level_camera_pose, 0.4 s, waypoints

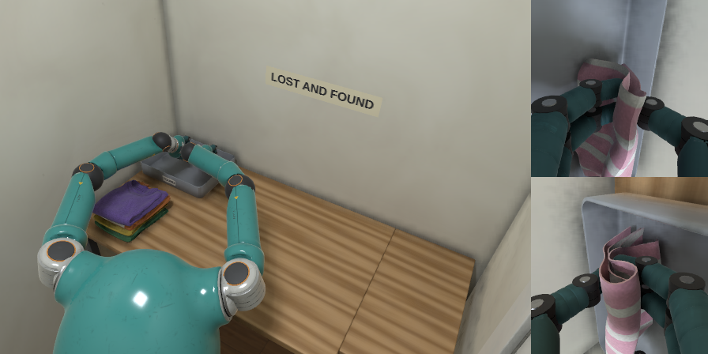R -173 1007 1355, 25 65 72, -28 76 -59, 0, tips 0 -13 143, 12 2 144, -12 3 145. L -288 1006 1412, 25 65 72, 28 -76 59, 0, tips 0 11 143, 12 -3 143, -12 -3 143. Base. Camera 1885, 2 63 78, 100 -4 0
R457752589525565572472576441000t500500500i500500500m500500500 L428752603525565572528424559000t500500500i500500500m500500500 B500500500

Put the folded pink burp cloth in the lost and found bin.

R454756583523569569471573438000t500525486i500481489m500482490 L424756597523569569529428562000t500476486i500516492m500515492
